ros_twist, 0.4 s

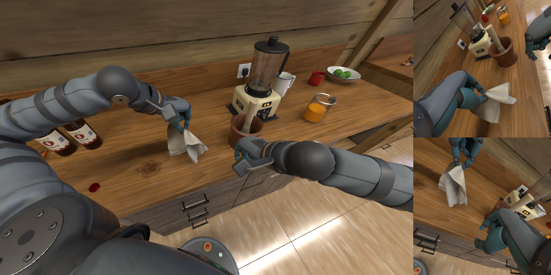R 365 35 112, -2 11 -99, 79 62 5, 13, tips 15 27 124, 15 66 126, 7 43 74, -10 40 66, -21 39 60. L 367 234 174, 3 -1 -100, -98 20 -3, 0, tips 15 -43 124, 16 -59 125, 7 -45 63, -10 -43 56, -22 -42 51. Camera 124 35 489, 59 28 -76, 43 -90 0

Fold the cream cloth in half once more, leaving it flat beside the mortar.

right_twist: {linear: {x: -0.001, y: 0.000, z: 0.001}, angular: {x: 0.00, y: 0.00, z: 0.00}}
right_gripper: {position: 0.013}
right_thumb: {thumb_x: 0.000, thumb_y: 0.000, thumb_z: 0.000}
right_index: {index_x: 0.000, index_y: 0.000, index_z: 0.000}
right_middle: {middle_x: 0.000, middle_y: 0.000, middle_z: 0.000}
right_ring: {ring_x: 0.000, ring_y: 0.000, ring_z: 0.000}
right_little: {little_x: 0.000, little_y: 0.000, little_z: 0.000}
left_twist: {linear: {x: 0.031, y: 0.005, z: -0.026}, angular: {x: 0.01, y: 0.08, z: 0.06}}
left_gripper: {position: 0.000}
left_thumb: {thumb_x: 0.000, thumb_y: 0.000, thumb_z: 0.000}
left_index: {index_x: 0.000, index_y: 0.000, index_z: 0.000}
left_middle: {middle_x: 0.000, middle_y: 0.000, middle_z: 0.000}
left_ring: {ring_x: 0.000, ring_y: 0.000, ring_z: 0.000}
left_little: {little_x: 0.000, little_y: 0.000, little_z: 0.000}
